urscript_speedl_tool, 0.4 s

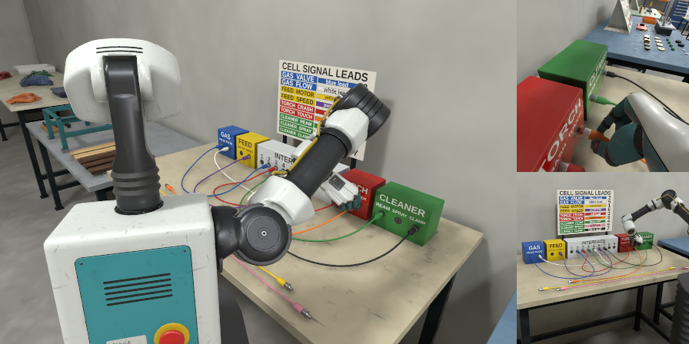R 295 529 903, 39 87 32, 64 0 -77, 2, tips 17 35 124, 16 59 126, 7 45 62, -10 43 56, -22 42 51. Base. Camera 587, 0 42 91, 100 -1 0

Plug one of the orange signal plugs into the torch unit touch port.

speedl(in_tool([0.008, -0.002, 0.005, 0.00, 0.00, 0.00]), a=5)
rq_move(255)
set_thumb([0.000, 0.000, 0.000])
set_index([0.000, 0.000, 0.000])
set_middle([0.000, 0.000, 0.000])
set_ring([0.000, 0.000, 0.000])
set_little([0.000, 0.000, 0.000])
set_base([0.000, 0.000, 0.000])
